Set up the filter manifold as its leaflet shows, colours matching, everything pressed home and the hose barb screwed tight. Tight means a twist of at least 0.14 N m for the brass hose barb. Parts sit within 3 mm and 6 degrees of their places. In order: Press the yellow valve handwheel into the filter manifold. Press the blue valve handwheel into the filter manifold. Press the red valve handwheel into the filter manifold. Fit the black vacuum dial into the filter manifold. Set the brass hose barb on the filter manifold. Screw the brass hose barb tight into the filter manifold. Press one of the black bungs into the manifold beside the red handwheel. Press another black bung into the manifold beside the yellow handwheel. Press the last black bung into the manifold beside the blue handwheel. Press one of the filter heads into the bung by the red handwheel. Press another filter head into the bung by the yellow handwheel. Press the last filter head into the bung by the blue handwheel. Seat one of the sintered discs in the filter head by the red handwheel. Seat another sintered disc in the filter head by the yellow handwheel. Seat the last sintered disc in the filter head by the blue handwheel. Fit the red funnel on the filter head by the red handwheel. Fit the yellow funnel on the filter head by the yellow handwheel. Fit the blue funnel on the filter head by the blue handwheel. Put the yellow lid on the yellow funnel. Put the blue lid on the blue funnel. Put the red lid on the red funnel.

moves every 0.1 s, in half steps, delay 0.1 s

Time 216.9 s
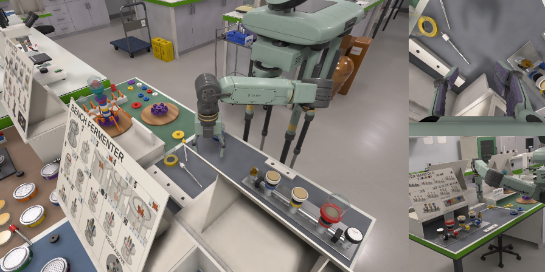C542 R499641393501600500600499500075e586595409

R406524556
R406526556
R408528555
R412530551e415522497
R423534542e425538494
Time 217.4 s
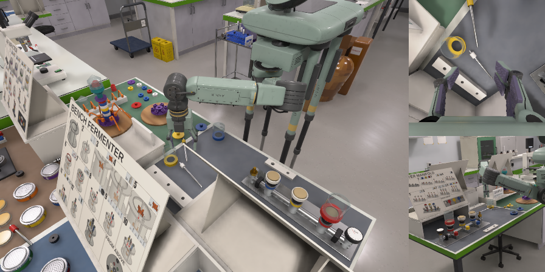C542 R475647407501600500600499500075e564596407

R437538533e439538495
R458534521
R479526512
R493514504
hold
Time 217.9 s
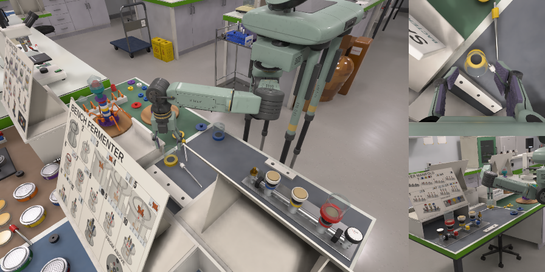C542 R461655415500600500600500499075e550603407

hold
hold
hold
R501518502
R503534500
R503540500
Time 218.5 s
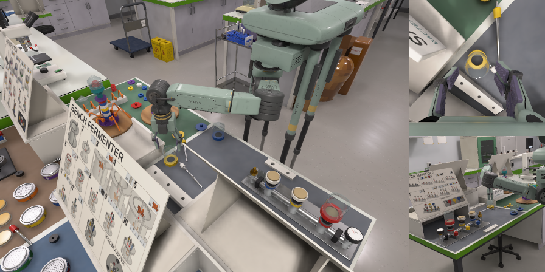C542 R460657415500600500600500499075e550604407

R500532500
R498524501
R500516500
R500508500
hold
